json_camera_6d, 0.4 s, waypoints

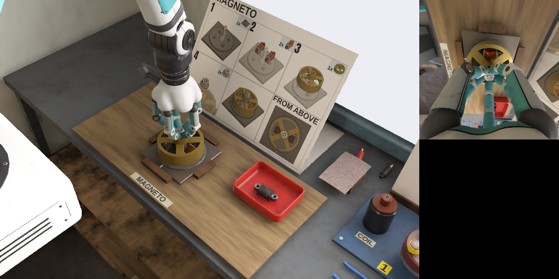R -69 -24 1038, 1 70 71, 100 4 -5, 16, tips 0 -15 146, 14 -5 146, 9 13 146, -10 14 146, -15 -5 146. Camera 817, -1 -70 -71
{"arm": {"position": [-0.069, -0.024, 1.038], "rotation": [0.063, -0.711, 0.700, 0.998, 0.036, -0.053], "gripper": 0.016, "thumb": [0.000, -0.015, 0.146], "index": [0.014, -0.005, 0.146], "middle": [0.009, 0.013, 0.146], "ring": [-0.010, 0.014, 0.146], "little": [-0.015, -0.005, 0.146]}}

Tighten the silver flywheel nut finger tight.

{"arm": {"position": [-0.068, -0.023, 1.038], "rotation": [0.119, -0.707, 0.697, 0.993, 0.078, -0.091], "gripper": 0.001, "thumb": [0.000, -0.007, 0.142], "index": [0.004, 0.000, 0.140], "middle": [0.000, 0.004, 0.139], "ring": [-0.001, 0.003, 0.139], "little": [-0.004, -0.001, 0.140]}}
